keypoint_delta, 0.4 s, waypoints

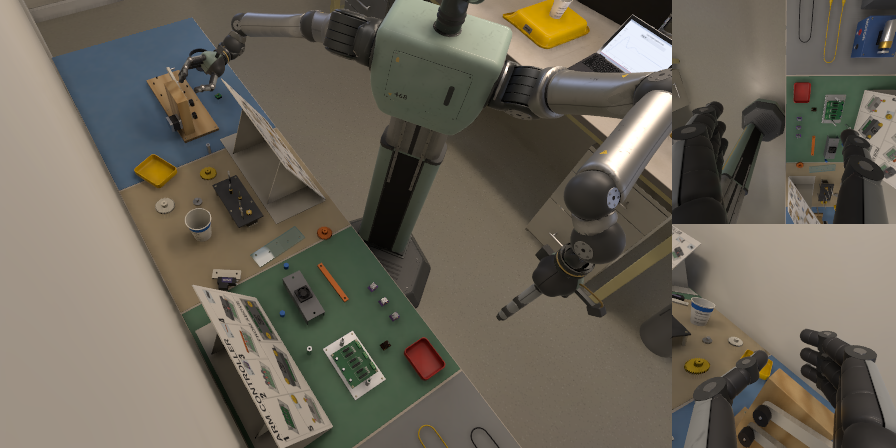R -387 1074 1204, -49 -1 -87, -73 -55 41, 36, tips 0 -28 145, 23 27 147, 0 26 147, -23 26 146. L 465 833 371, 0 100 0, -88 0 -48, 126, tips 0 76 145, 23 -74 147, 0 -74 147, -23 -74 147. Base. Camera 2160, 7 84 53, 100 -8 0

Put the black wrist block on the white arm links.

R500501500513510492486489508t500486504i500517503m500514503r500519503 L499500499501501501501500501 B500500500
